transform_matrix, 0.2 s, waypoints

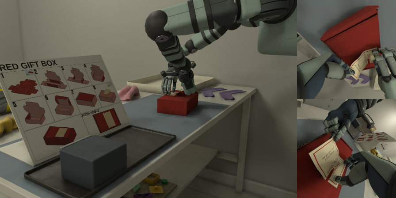R 562 -17 857, 1 1 -100, -20 98 1, 40, tips 13 12 104, 18 65 105, 4 65 104, -11 66 102. L 473 -19 889, 59 -80 -13, 38 13 91, 0, tips 16 -32 106, 15 -43 105, 5 -37 56, -8 -35 49. Base. Camera -219 1002 1123, 66 -72 -23, -74 -67 1
right matrix: -0.980 -0.201 0.010 0.562 -0.200 0.980 0.012 -0.017 -0.012 0.010 -1.000 0.857; gripper: 0.040; thumb: 0.013 0.012 0.104; index: 0.018 0.065 0.105; middle: 0.004 0.065 0.104; ring: -0.011 0.066 0.102
left matrix: 0.715 0.382 0.585 0.473 0.584 0.134 -0.801 -0.019 -0.384 0.914 -0.128 0.889; gripper: 0.000; thumb: 0.016 -0.032 0.106; index: 0.015 -0.043 0.105; middle: 0.005 -0.037 0.056; ring: -0.008 -0.035 0.049
base: 0.000 0.000 0.000

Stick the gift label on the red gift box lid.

right matrix: -0.981 -0.195 0.000 0.560 -0.195 0.981 0.005 -0.019 0.000 0.004 -1.000 0.843; gripper: 0.039; thumb: 0.012 0.015 0.104; index: 0.018 0.066 0.106; middle: 0.002 0.068 0.106
left matrix: 0.716 0.384 0.583 0.474 0.581 0.134 -0.803 -0.020 -0.387 0.913 -0.127 0.890; gripper: 0.002; thumb: 0.014 -0.027 0.105; index: 0.014 -0.051 0.106; middle: 0.005 -0.037 0.057; ring: -0.008 -0.035 0.050
